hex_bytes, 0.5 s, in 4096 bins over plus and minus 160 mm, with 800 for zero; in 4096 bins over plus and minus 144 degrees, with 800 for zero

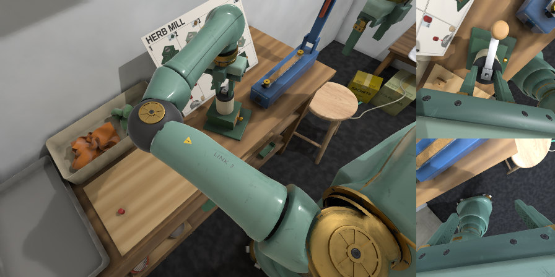R 411 396 529, 0 100 0, 88 0 48, 110. L 17 484 456, 0 100 0, 92 0 -40, 32. Base. Camera 641, -6 86 50, 100 7 0

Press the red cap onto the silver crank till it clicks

8008008008008008000007887E7690800800800B60800800800
